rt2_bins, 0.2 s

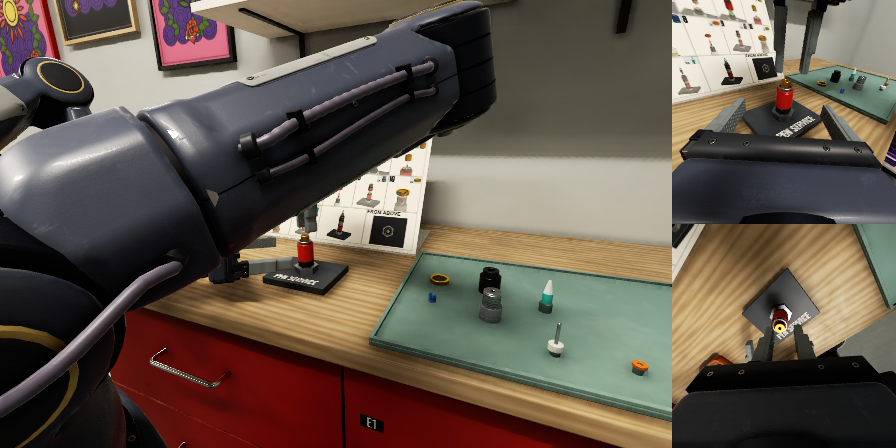R 539 -105 113, 0 0 -100, -61 -80 0, 28. L 502 -60 64, 73 -68 -9, -68 -73 0, 110. Base. Camera 16 -403 288, 87 40 -29, 41 -91 -3

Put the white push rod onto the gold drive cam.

0 122 105 135 128 128 128 190 128 128 128 128 128 128 0 128 128 128
